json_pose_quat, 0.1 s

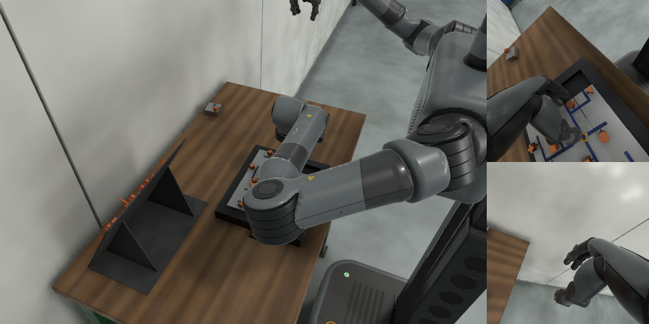R 532 -461 293, 0 0 -100, 94 -35 0, 52, tips 17 13 124, 27 81 125, 6 81 124, -13 40 66. L 389 37 55, -1 41 -91, -2 91 41, 55, tips 17 -12 124, 27 -84 125, 6 -84 125, -13 -40 67. Base. Camera 194 770 836, 30 -65 -70, -91 -41 -1
{"right": {"position": [0.532, -0.461, 0.293], "rotation": [0.001, -0.820, -0.572, -0.002], "gripper": 0.052, "thumb": [0.017, 0.013, 0.124], "index": [0.027, 0.081, 0.125], "middle": [0.006, 0.081, 0.124], "ring": [-0.013, 0.040, 0.066]}, "left": {"position": [0.389, 0.037, 0.055], "rotation": [0.001, 0.009, -0.978, -0.207], "gripper": 0.055, "thumb": [0.017, -0.012, 0.124], "index": [0.027, -0.084, 0.125], "middle": [0.006, -0.084, 0.125], "ring": [-0.013, -0.040, 0.067]}, "base": [0.000, 0.000, 0.000]}

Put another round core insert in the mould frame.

{"right": {"position": [0.532, -0.459, 0.294], "rotation": [0.000, -0.820, -0.572, -0.001], "thumb": [0.016, 0.012, 0.124], "index": [0.026, 0.082, 0.125], "middle": [0.006, 0.081, 0.125], "ring": [-0.013, 0.041, 0.066]}, "left": {"position": [0.390, 0.038, 0.059], "rotation": [0.001, 0.009, -0.978, -0.208], "thumb": [0.017, -0.010, 0.124], "index": [0.027, -0.081, 0.125], "middle": [0.006, -0.083, 0.125], "ring": [-0.013, -0.040, 0.066]}}
